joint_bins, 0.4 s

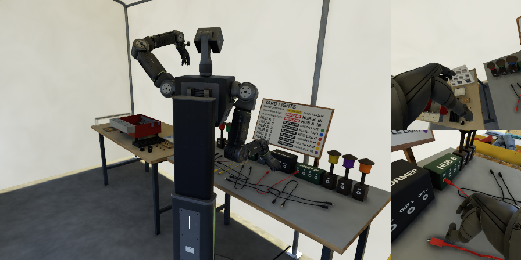R joints -13 -8 15 102 -34 -68 113, 375 -342 874, 51 2 -86, -35 -91 -22, 15, tips 14 20 90, 14 58 92, 5 36 62, -8 33 56, -18 33 50. L joints -8 131 35 97 117 -70 29, 479 307 1501, 0 0 -100, -100 0 0, 81, tips 13 10 103, 18 -89 104, 3 -90 105, -11 -90 102, -24 -88 86. Torso joints 925. Base. Camera -1211 -461 1570, 89 36 -28, 38 -92 0

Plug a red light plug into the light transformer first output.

117 147 86 120 111 129 161 46 128 128 128 128 128 128 128 128 128 128 128 128 128 128 128 128 128 128 128 128 128 128 255 128 128 128 128 128 128 128 128 128 128 128 128 128 128 128 128 128 128 128
